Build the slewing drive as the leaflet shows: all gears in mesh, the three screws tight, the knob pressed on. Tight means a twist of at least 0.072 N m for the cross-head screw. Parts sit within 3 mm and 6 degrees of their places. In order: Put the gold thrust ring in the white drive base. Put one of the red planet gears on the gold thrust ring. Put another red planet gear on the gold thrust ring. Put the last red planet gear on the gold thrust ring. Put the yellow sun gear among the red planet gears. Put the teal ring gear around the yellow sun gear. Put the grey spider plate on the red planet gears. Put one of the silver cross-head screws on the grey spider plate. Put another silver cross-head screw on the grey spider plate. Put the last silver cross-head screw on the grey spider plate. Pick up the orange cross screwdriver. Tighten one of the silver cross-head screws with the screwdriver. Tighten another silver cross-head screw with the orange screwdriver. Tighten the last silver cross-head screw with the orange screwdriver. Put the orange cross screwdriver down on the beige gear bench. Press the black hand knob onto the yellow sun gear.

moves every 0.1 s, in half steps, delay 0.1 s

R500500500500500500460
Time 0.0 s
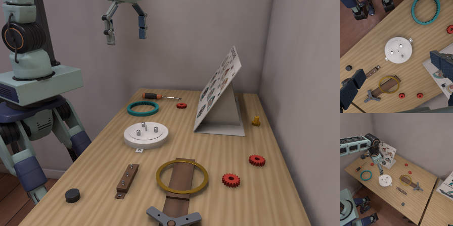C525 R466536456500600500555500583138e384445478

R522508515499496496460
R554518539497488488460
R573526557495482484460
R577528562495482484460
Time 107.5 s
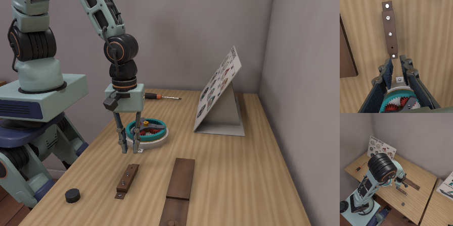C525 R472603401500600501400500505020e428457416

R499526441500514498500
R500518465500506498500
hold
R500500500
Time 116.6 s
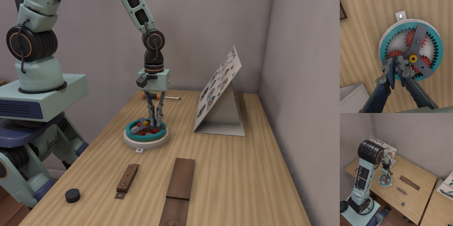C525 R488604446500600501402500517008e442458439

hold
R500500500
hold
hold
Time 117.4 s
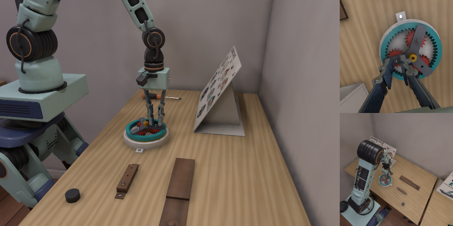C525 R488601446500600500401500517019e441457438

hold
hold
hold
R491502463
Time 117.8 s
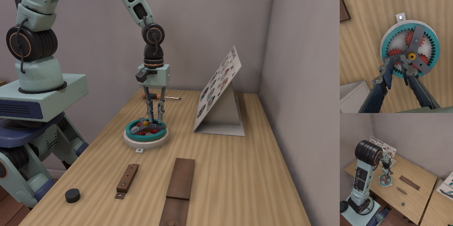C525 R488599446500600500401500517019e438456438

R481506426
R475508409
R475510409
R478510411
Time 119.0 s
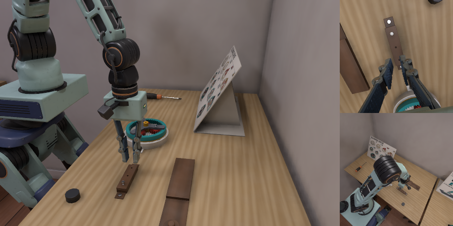C525 R473604392500600501401500517019e430459412

R483528428
R490520457
R497506486
hold
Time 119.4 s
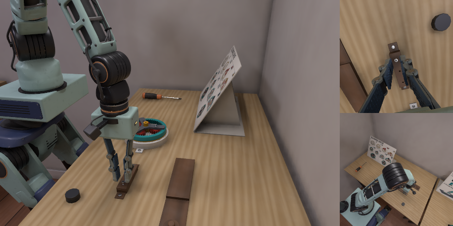C525 R470609379500600501401500517019e429463403

hold
R500512502500500500503
R500524502500500500503
R500520502500500500496
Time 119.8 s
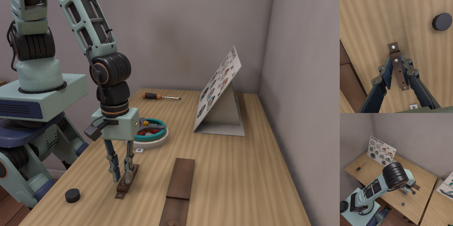C525 R470610380500600501401500517023e430464403

hold
hold
hold
hold
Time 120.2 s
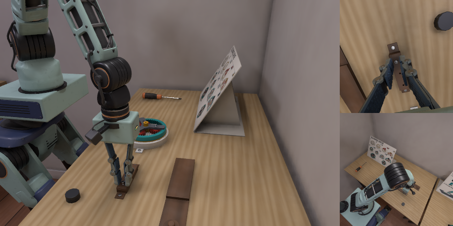C525 R470612380500600501401500517017e431465402

hold
R500500500500500500490
hold
hold
hold
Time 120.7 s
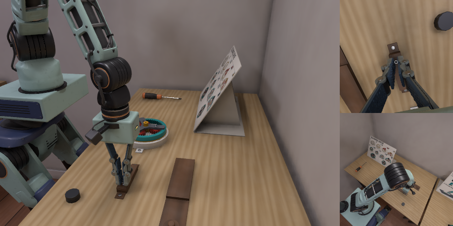C525 R470612380500600501401500517009e431465402

hold
R500500500500500500497
hold
hold
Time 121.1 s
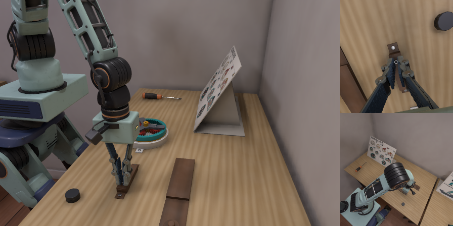C525 R470612380500600501401500517008e431465402

R500494500
R500488500
R500488500
R500488500
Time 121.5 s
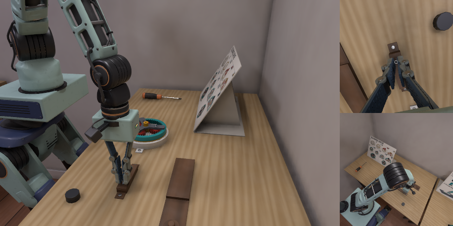C525 R470610380500600501401500517008e430465402

R500488498
R500486502
R501478516
R504470532
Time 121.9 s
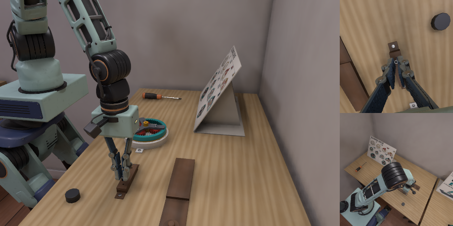C525 R470608380500600501401500517008e429463403

R505466540
R504470544
R504480564
R506490588
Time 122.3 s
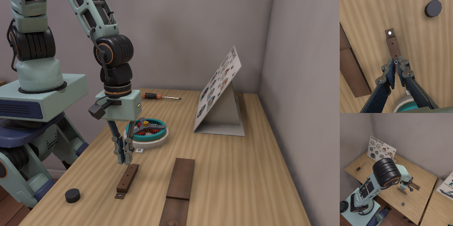C525 R471601389500600500401500517008e426458411

R506494601
R506494601
R506494599
R503494597
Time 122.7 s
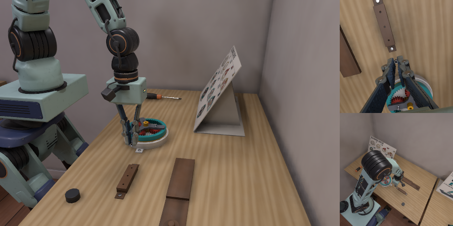C525 R473599411500600500401500517008e427454422

R504494599
R506494603
R506494603
R506492601
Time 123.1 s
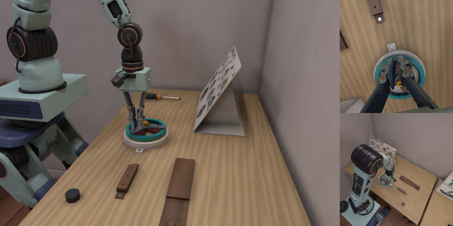C525 R474598433500600500401500517008e428452432

R506494603
R507496594
R505504562
R503512528
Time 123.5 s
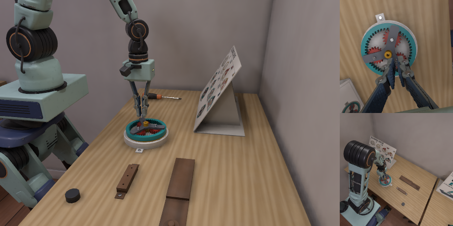C525 R476597454500600500401500517008e429451441

R502516510
R501514508
R499508506
hold
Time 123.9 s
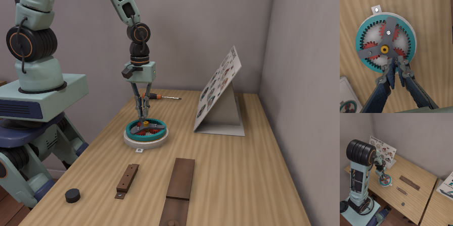C525 R476600457500600501402500517008e433453443

hold
hold
R502506500
R502510500
R500508500
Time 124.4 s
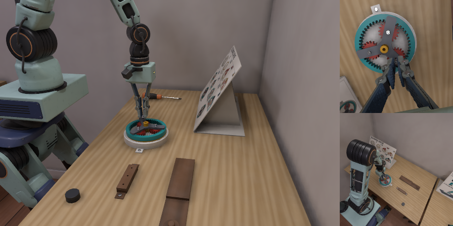C525 R476600457500600501401500517008e434453443

hold
hold
hold
R500502498
R500504498
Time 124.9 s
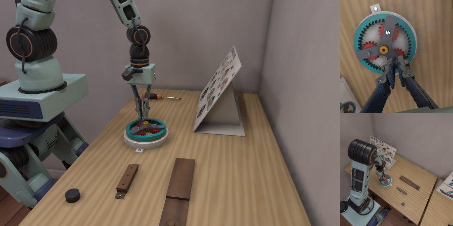C525 R476601457500600501401500517008e435454443

R500506498
R500508500
R500508500
R500510500
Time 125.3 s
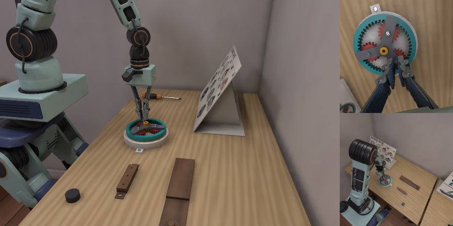C525 R476602456500600501401500517008e435454443

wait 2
R500508500
R500506500
hold
R500506502
R500508502
R500510502
hold
R500510500500500500500
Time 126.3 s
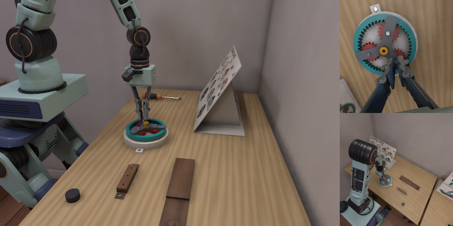C525 R476602457500600501402500517008e436454443

hold
R500498498
R500498498498500500511
hold
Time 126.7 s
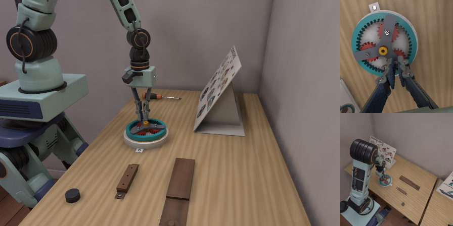C525 R476604457500600501402500517008e437455443

hold
hold
hold
hold
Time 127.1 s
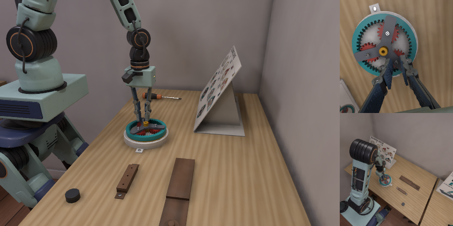C525 R476603457500600500402500517019e437455443

R500478500
R501460504500498498522
R500464524490490492500
R504480546481482487500
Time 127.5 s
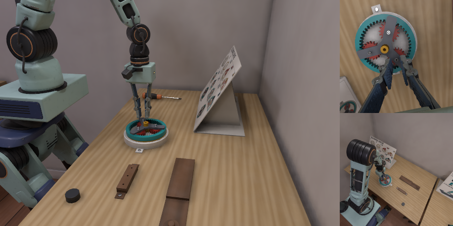C525 R476599457501600500401501517019e432452443

R504486558479478484500
R502486557479478484500
R502484555477478484500
R504486556476478482528
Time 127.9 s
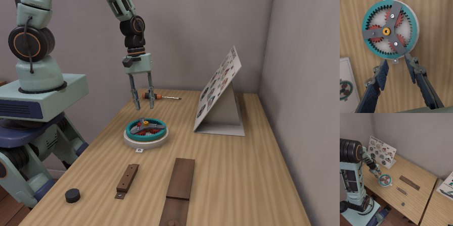C525 R477595468513598486401513501041e427450456

R500494557476478482500
R494502556478478482500
R492506556478476482500
R492506556478478482500
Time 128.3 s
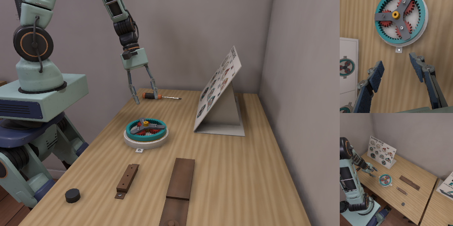C525 R477593480529592473405525481070e425452469

R494504556479478484500e495526572
R492504556477478484500
R492504554476478482500
R492506554478476482500
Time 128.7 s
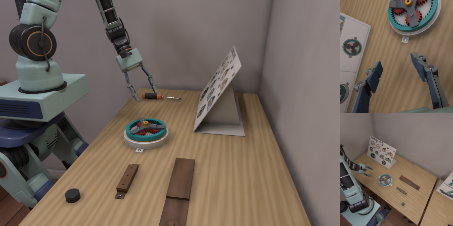C525 R475594493546581464414531460069e424458485

R492506556479476484500
R492504556479478484500
R492504556478478482500
R492504556478476482500
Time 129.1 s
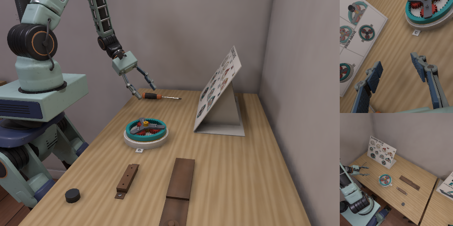C525 R474595505562568460427533441069e422466500

R492504556477476484500
R492504556477478484500
R492506556478478482500
R494506556478476482500
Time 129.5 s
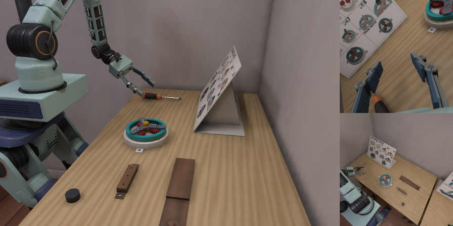C525 R472595518577552462442529424069e417477513

R494504556478476482500
R492504558478476482500
R492504556478476482500
R494506556476476482500
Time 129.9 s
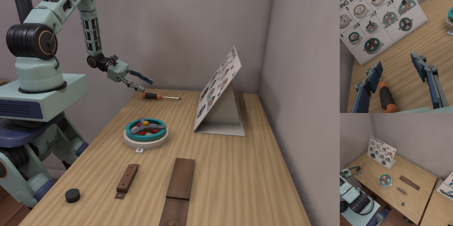C525 R471596531589534469460521411069e410489524

R494520554479478484500
R491536550479478484500
R491542548479476484500
R490540547481478483500
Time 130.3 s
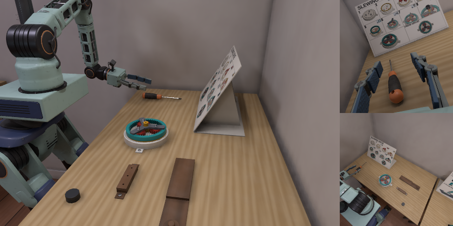C525 R469601543596518480478509403069e403504532

R495526527488486490500
R497510509
hold
R500500500
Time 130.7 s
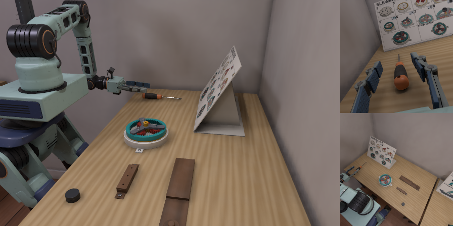C525 R468606550599509489488501401069e399515535

R504506499500500500481
R524530496
R544552494500500498479
R536544496
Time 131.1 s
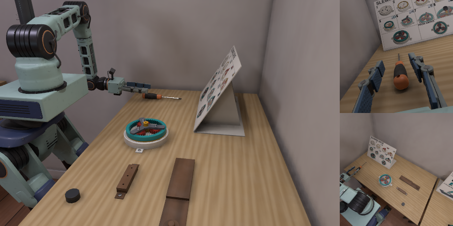C525 R470609549599509489489501401052e400518536

R516524497
R504514499
R504514499
R502508502
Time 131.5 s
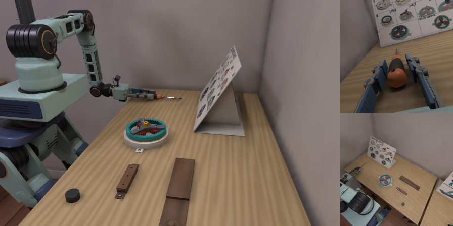C525 R475616548599508489489501401046e402525536

hold
R500500500
hold
R500500500500500500475
hold
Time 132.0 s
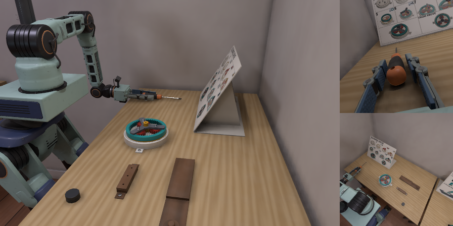C525 R475617549599508489489501401046e402526537

hold
hold
hold
hold
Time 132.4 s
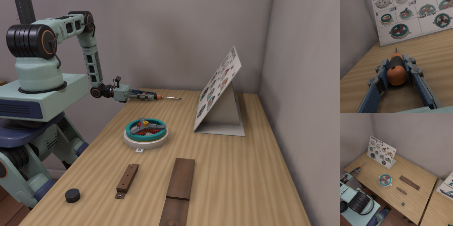C525 R475617549599508489489501401032e402526537

hold
hold
R500498500
R500486500e500484500
R500468500e500468500
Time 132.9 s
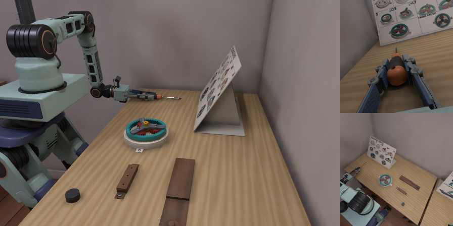C525 R475617549599508489489501401032e402526537

R500454500e500454500
R500446500e500446500
R500446500e500446500
R500454500e500456500
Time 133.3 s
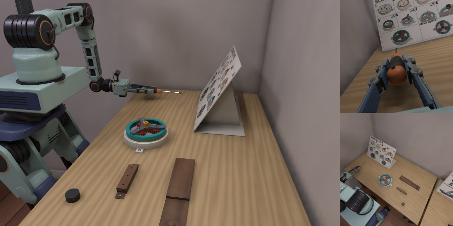C525 R475607549599508489489501401032e402516536

R500456500e500458500
R500460500e500460500
R500462498e500462500
R500470500e498470502
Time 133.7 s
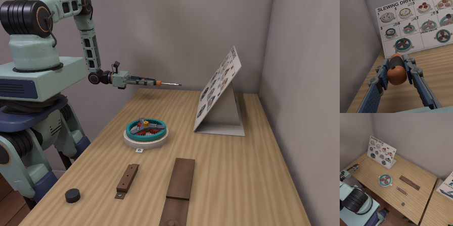C525 R475597549599508489489501401032e402506536

R500482500
Re500494500
hold
hold
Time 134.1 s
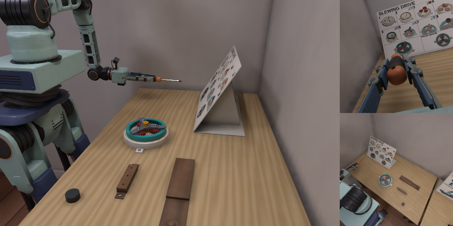C525 R475593548599508489489501401032e402502536

R509484474503500514500
R517470448505502528500
R519464436506502531500
R517466436504504532500
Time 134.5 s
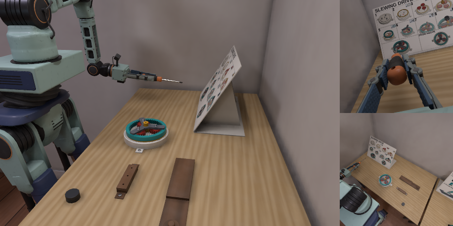C525 R477590543598519489489501401032e406491534

R517466436504504532500
R517466436506504531500
R517466438505504530500
R517464438504504532500
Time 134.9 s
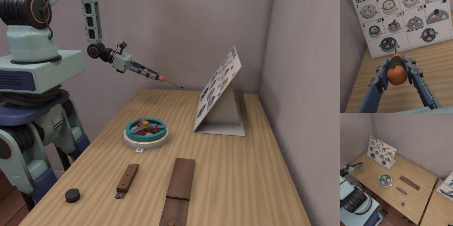C525 R480583529590542489487503401032e415467523

R517464438504504532500
R517464438504504532500
R517466438504502532500
R515466436504502532500
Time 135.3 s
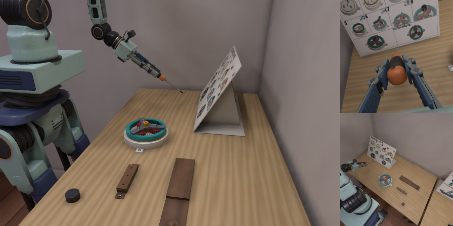C525 R484576515577563489484503401032e421446503

R503470428506502531500
R490478421506504533500
R485482417504504534500
R486482423504502534500
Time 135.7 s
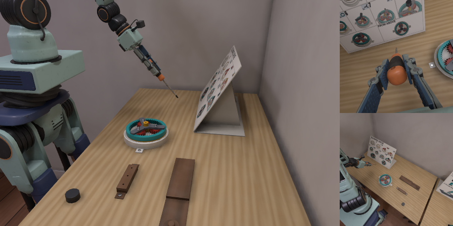C525 R484570499558581492482503402032e420431480

R490484433503502530500
R492488443503502526500e501480437
R490490447502502524500
R492488443502502524500
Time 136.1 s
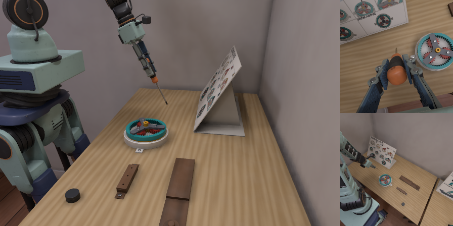C525 R481566484538592494480502402032e417425463

R489486441503500526500
R489486441503500528500
R488486433505502530500
R484486424506502533500
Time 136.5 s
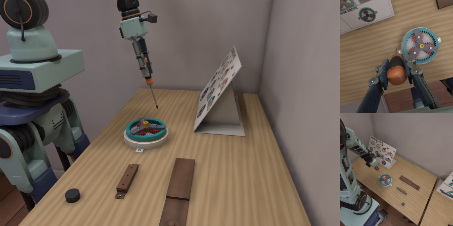C525 R479563472520598497478501402032e417423452

R485500438505500528500
R490518457503500518500
R496518478499500508500
R497508492
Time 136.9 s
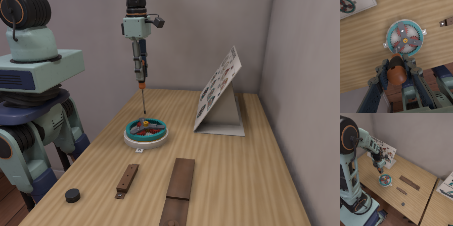C525 R476564458501600501477501403032e421424444

hold
hold
R500508498
R500514498
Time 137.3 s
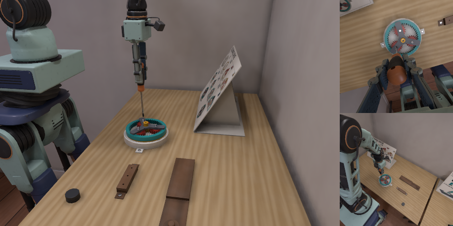C525 R475565458500600501477500403032e422425444

R500512498
hold
hold
hold
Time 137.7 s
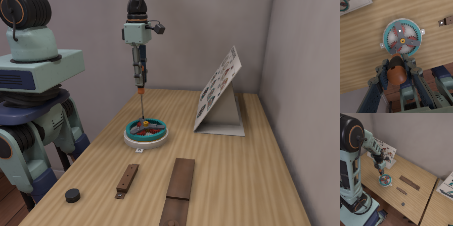C525 R475567457500600501477500403032e424425444

R502500502
hold
R502502502
hold
R502502500
